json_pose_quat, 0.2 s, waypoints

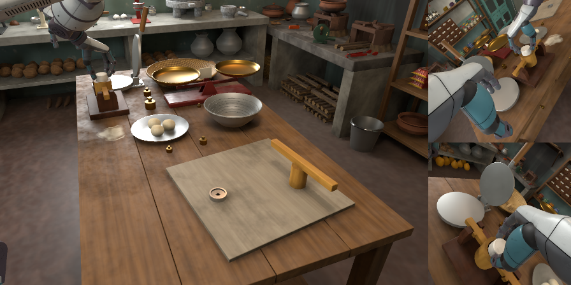R 724 -170 934, 0 0 -100, 96 -29 0, 39, tips 22 28 154, 30 86 154, 5 87 155. L 825 98 1002, 0 0 -100, -31 95 0, 90, tips 21 -3 153, 30 -113 155, 6 -113 155. Base. Camera -286 -1153 1397, 78 35 -52, 41 -91 0
{"right": {"position": [0.724, -0.170, 0.934], "rotation": [0.000, 0.804, 0.594, -0.002], "gripper": 0.039, "thumb": [0.022, 0.028, 0.154], "index": [0.030, 0.086, 0.154], "middle": [0.005, 0.087, 0.155]}, "left": {"position": [0.825, 0.098, 1.002], "rotation": [0.000, -0.159, 0.987, -0.002], "gripper": 0.090, "thumb": [0.021, -0.003, 0.153], "index": [0.030, -0.113, 0.155], "middle": [0.006, -0.113, 0.155]}, "base": [0.000, 0.000, 0.000]}

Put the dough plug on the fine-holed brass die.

{"right": {"position": [0.724, -0.170, 0.931], "gripper": 0.024, "thumb": [0.023, 0.038, 0.152], "index": [0.030, 0.080, 0.154], "middle": [0.006, 0.083, 0.154]}, "left": {"middle": [0.006, -0.113, 0.154]}}
